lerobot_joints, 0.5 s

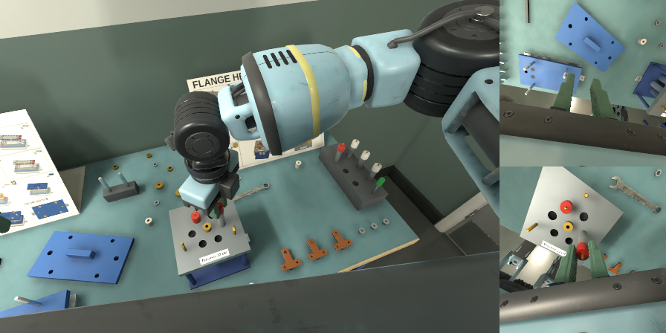R joints 113 9 -104 104 96 -75 36, 364 25 200, 0 0 -100, 85 -53 0, 19. L joints 128 83 -112 125 94 -90 54, 341 398 250, 0 0 -100, 22 -98 0, 26. Torso joints 493. Base. Head -7 50. Camera 121 -9 613, 63 -8 -77, -12 -99 0
{"right_j1.pos": 112.7, "right_j2.pos": 8.8, "right_j3.pos": -104.3, "right_j4.pos": 104.4, "right_j5.pos": 96.3, "right_j6.pos": -75.4, "right_j7.pos": 35.7, "right_grip.pos": 17, "left_j1.pos": 128.3, "left_j2.pos": 83.1, "left_j3.pos": -112.2, "left_j4.pos": 125.0, "left_j5.pos": 93.9, "left_j6.pos": -90.3, "left_j7.pos": 54.1, "left_grip.pos": 23, "t1.pos": 493.4, "forward.pos": 0.0, "left.pos": 0.0, "turn_left.pos": 0.0, "pan.pos": -7.0, "tilt.pos": 50.3}

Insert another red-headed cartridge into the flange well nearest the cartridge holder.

{"right_j1.pos": 107.6, "right_j2.pos": 7.0, "right_j3.pos": -110.1, "right_j4.pos": 102.3, "right_j5.pos": 90.5, "right_j6.pos": -70.3, "right_j7.pos": 36.5, "right_grip.pos": 0, "left_j1.pos": 128.6, "left_j2.pos": 83.1, "left_j3.pos": -111.9, "left_j4.pos": 125.0, "left_j5.pos": 94.1, "left_j6.pos": -90.5, "left_j7.pos": 54.0, "left_grip.pos": 23, "t1.pos": 492.4, "forward.pos": -0.1, "left.pos": 0.0, "turn_left.pos": 0.0, "pan.pos": -7.0, "tilt.pos": 50.3}
